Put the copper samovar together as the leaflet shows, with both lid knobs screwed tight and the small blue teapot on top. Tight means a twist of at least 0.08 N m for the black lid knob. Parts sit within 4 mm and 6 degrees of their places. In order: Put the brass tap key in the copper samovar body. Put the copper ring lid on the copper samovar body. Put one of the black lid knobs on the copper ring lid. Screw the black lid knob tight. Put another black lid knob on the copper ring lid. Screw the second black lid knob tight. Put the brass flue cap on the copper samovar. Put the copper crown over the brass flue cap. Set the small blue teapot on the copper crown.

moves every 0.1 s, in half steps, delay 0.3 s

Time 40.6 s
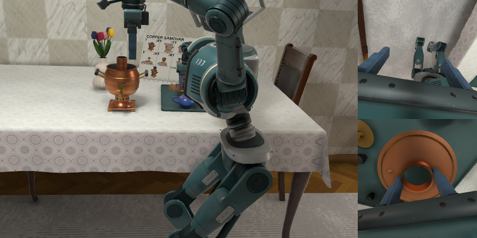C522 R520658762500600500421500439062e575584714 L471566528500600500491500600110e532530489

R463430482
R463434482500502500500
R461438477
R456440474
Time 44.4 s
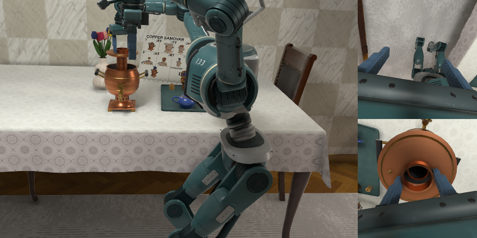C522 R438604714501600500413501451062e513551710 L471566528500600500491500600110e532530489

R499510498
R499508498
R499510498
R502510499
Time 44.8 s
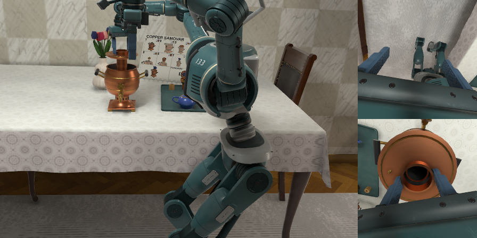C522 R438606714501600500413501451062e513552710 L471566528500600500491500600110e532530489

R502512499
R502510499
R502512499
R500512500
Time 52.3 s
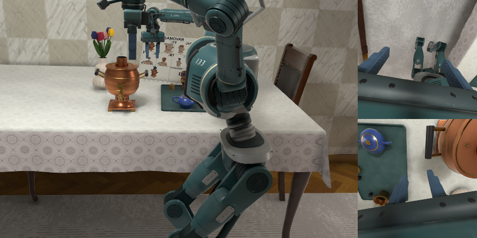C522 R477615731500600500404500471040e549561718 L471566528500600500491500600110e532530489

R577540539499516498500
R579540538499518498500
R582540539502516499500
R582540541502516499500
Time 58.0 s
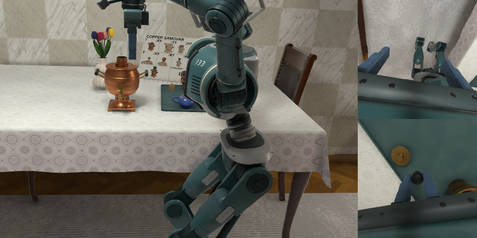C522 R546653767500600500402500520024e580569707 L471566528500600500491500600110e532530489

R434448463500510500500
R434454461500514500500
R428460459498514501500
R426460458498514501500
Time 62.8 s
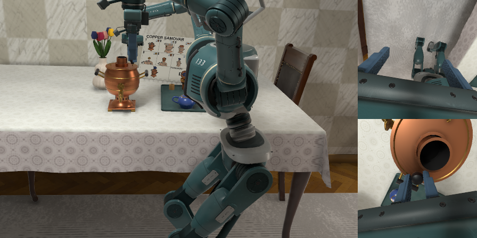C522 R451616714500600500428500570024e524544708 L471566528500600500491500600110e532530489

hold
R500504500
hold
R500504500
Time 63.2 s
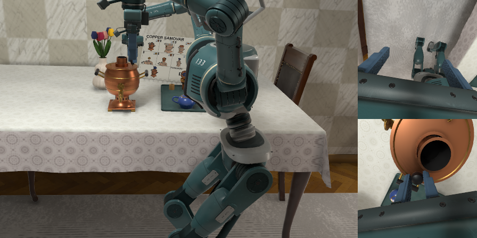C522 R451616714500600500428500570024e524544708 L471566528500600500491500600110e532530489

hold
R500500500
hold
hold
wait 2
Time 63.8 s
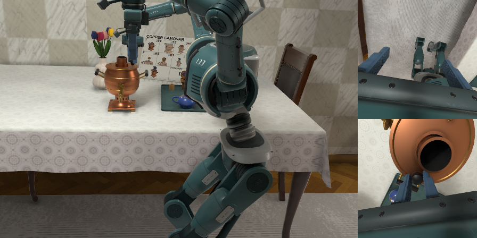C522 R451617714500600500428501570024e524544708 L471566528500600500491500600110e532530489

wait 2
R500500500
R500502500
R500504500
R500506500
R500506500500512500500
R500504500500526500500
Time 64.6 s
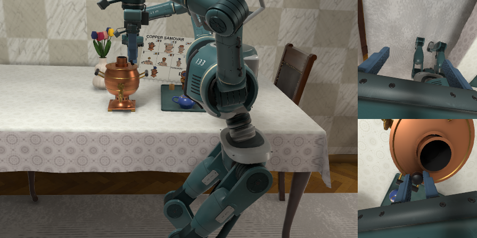C522 R451617714500600500428500570024e524544708 L471566528500600500491500600110e532530489

R500504500500536500500
R500504500500538500500
R500504500500540500500
R500506500500540500500
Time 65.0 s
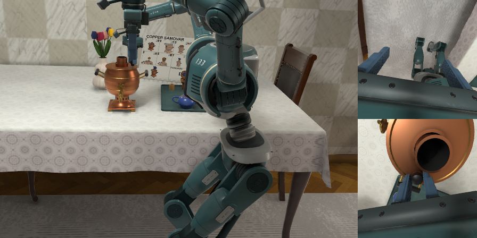C522 R451618714500600500437500578024e524544708 L471566528500600500491500600110e532530489

R500506500499538498500
R500504500499538498500
R500504500500538500500
R498504501500540500500
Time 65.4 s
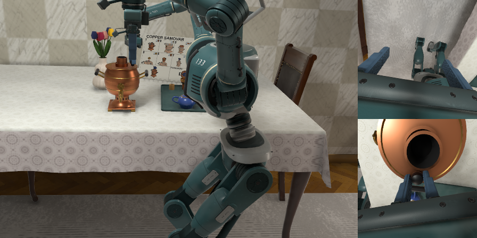C522 R451618714500600500461500592024e523542705 L471566528500600500491500600110e532530489

R498506501500540500500
R498504501500540500500
R498504501500538500500
R498504501498538501500
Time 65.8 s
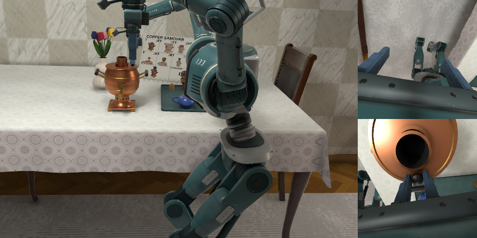C522 R451618714500600500488500599024e522539703 L471566528500600500491500600110e532530489

R498504501500538500500
R498504501500540500500
R498504501500540500500
R498504501500538500500
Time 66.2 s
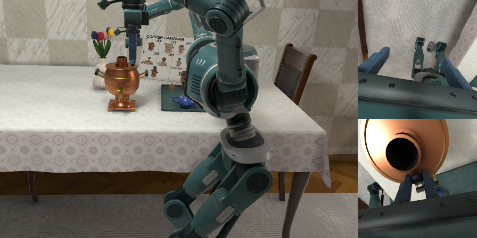C522 R451618714500600500516500599024e521537701 L471566528500600500491500600110e532530489

R498504501500538500500
R498504501500538500500
R498504501500540500500
R498504501500538500500
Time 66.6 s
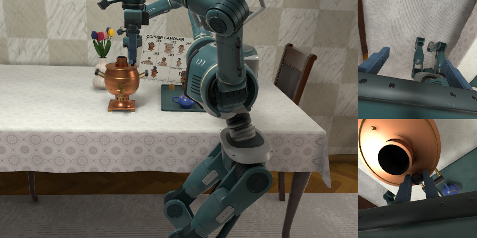C522 R451618714500600500542500591024e519535698 L471566528500600500491500600110e532530489

R498504501500528500500
hold
hold
hold
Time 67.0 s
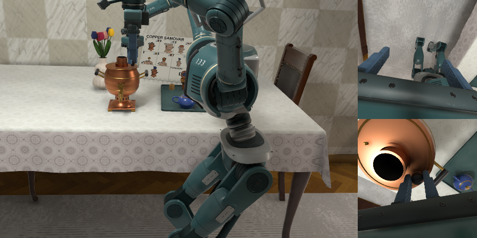C522 R451618714500600500565500576024e517533695 L471566528500600500491500600110e532530489

R499504503500494500500
R500504500500486500500
R500504500500480500500
R500504500500478500500
R500504500500478500500
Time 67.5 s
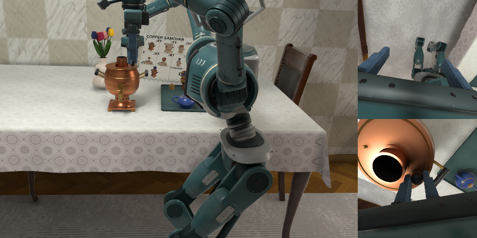C522 R451618714500600500567500575024e517533694 L471566528500600500491500600110e532530489

R500504500500478500500
R500504500500482500500
hold
hold
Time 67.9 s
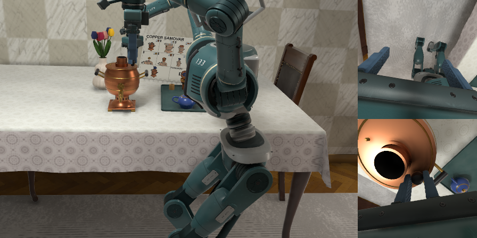C522 R451618714500600500556500583024e518534696 L471566528500600500491500600110e532530489

hold
hold
R500500500500500500500
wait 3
R500500500500500500515
R500502500500500500505
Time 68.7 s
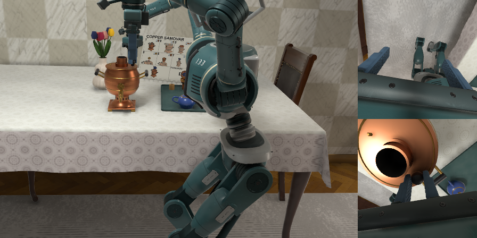C522 R451618714500600500549500587024e519534697 L471566528500600500491500600110e532530489

Re504508511
hold
R500500500500492500500
R499500498500454500500e518534540
R497500499500414500500
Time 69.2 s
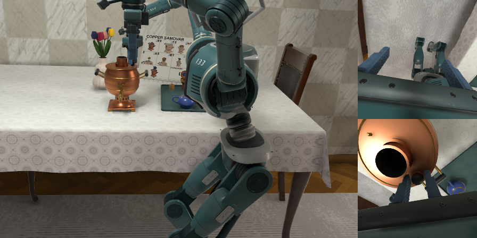C522 R451618714500600500549500587029e519535698 L471566528500600500491500600110e532530489

R499502503500392500500
R499500503500388500500
R500500500500388500500
R500500500500396500500
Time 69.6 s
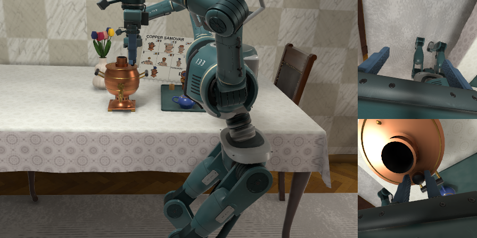C522 R451618714500600500521500598029e522541704 L471566528500600500491500600110e532530489

R502502499500432500500
R500500500500472500500
hold
R500500500500500500497
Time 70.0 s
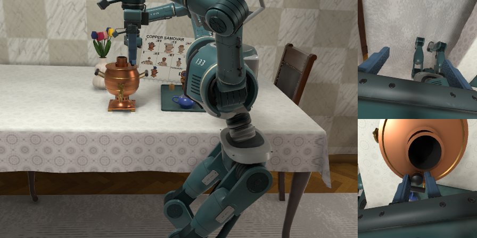C522 R451618714500600500446500584029e525549711 L471566528500600500491500600110e532530489

R500500500500502500496
R500500500
R500500500500500500497
hold
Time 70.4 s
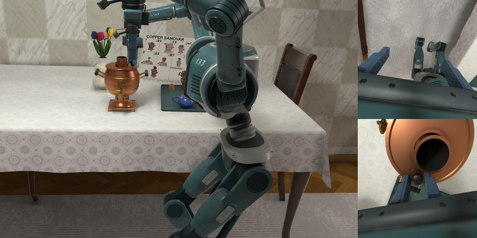C522 R451618714500600500435500576028e525550712 L471566528500600500491500600110e532530489

hold
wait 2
R500502500500512500500
R500502500500534500500
R500504500500552500500
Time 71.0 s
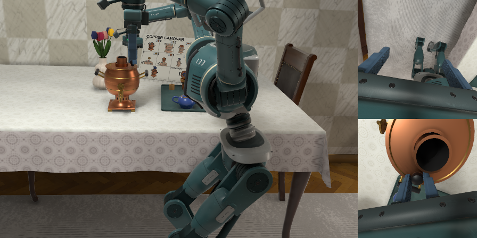C522 R451618714500600500436500577024e525550712 L471566528500600500491500600110e532530489

R500504500499558498500
R500504500499556498500
R500504500500556500500
R500504500500556500500
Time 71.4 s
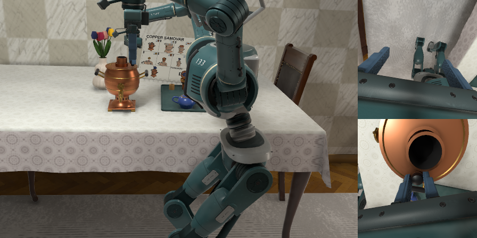C522 R451618714500600500457500591024e525548711 L471566528500600500491500600110e532530489

R500502500500558500500
R500502500500558500500
R500504500500558500500
R500504500500556500500
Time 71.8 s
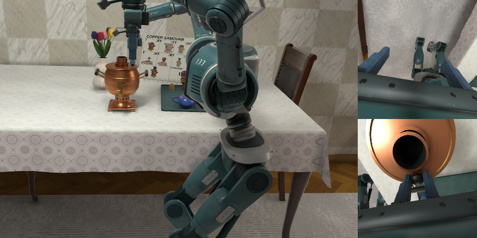C522 R451618714500600500496500600024e524545708 L471566528500600500491500600110e532530489

R500504500500556500500
R500502500500544500500
hold
hold
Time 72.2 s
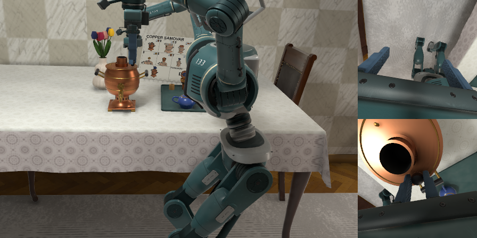C522 R451618714499600500537500593024e523541705 L471566528500600500491500600110e532530489

R500502500500500500500
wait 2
R500498500499500498505
R502496499499492498500e507512512
R500494500500454500500
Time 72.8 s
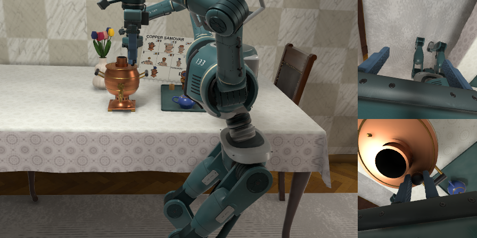C522 R451618714499600500550500586024e522539703 L471566528500600500491500600110e532530489

R500498500501414502500
R500500500500392500500
R500500500500386500500
R498500501500386500500
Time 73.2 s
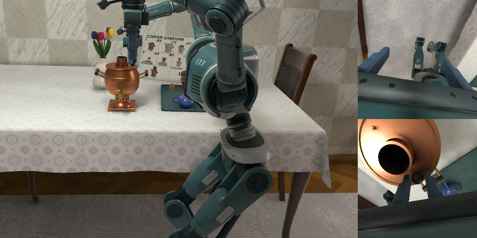C522 R451617714500600500531500595029e523542705 L471566528500600500491500600110e532530489

R498500501500394500500
R500500500500432500500
R500500500500474500500
hold
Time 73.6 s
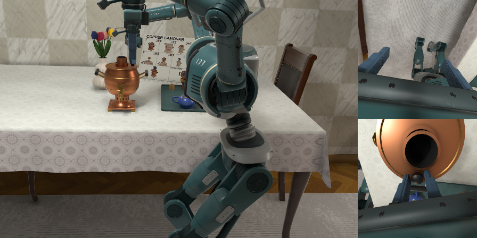C522 R451618714500600500453500588029e525550712 L471566528500600500491500600110e532530489

R500500500500500500497
R500500500500500500496
hold
R500500500500500500497
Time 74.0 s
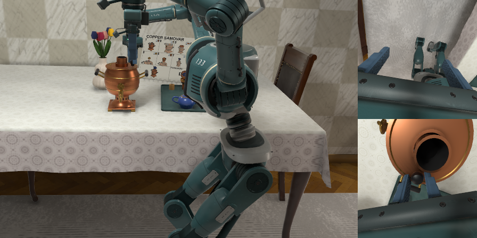C522 R451617714500600500436500577029e526553714 L471566528500600500491500600110e532530489

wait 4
R500500500500512500500
R500502500500534500500
R500502500500552500500
R500504500500556500500
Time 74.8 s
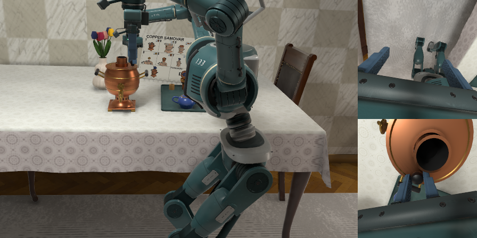C522 R451617714500600500436500577025e526553714 L471566528500600500491500600110e532530489

R500504500500556500500
R500506500500556500500
R500504500500558500500
R500504500499558498500
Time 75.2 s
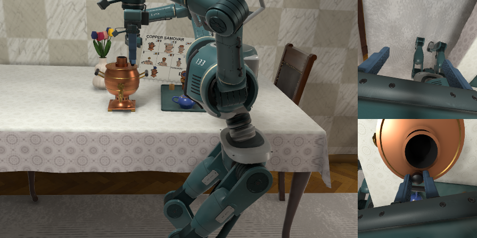C522 R451617714500600500467500594025e525550712 L471566528500600500491500600110e532530489

R500504500499556498500
R500504500500556500500
R500504500500556500500
R500504500500558500500
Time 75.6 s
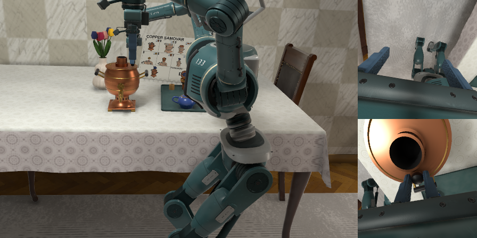C522 R451618714500600500507500600025e524547710 L471566528500600500491500600110e532530489

R500502500500544500500
R500502500500522500500
hold
hold
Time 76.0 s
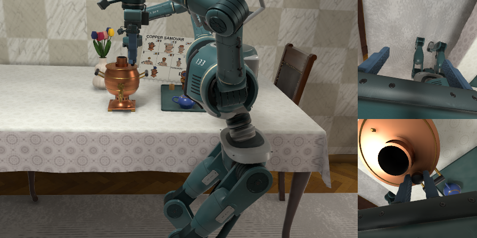C522 R451618714500600500546500589025e523543707 L471566528500600500491500600110e532530489

R500502500500500500505
R500502500500492500500
R498500501500454500500
R497498499500414500500
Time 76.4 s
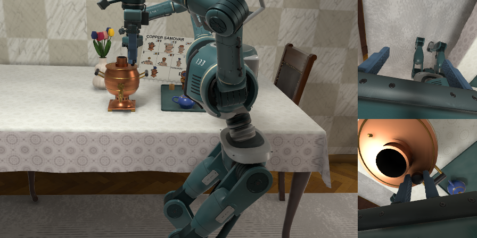C522 R451618714500600500550500586025e523542706 L471566528500600500491500600110e532530489

R500498500500392500500
R500500500500386500500
R502500499500386500500
R502500499500394500500
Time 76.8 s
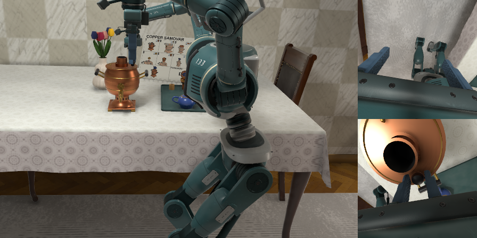C522 R451618714500600500512500599030e524545708 L471566528500600500491500600110e532530489

R500500500500432500500
R500500500500472500500
hold
R500500500500500500497
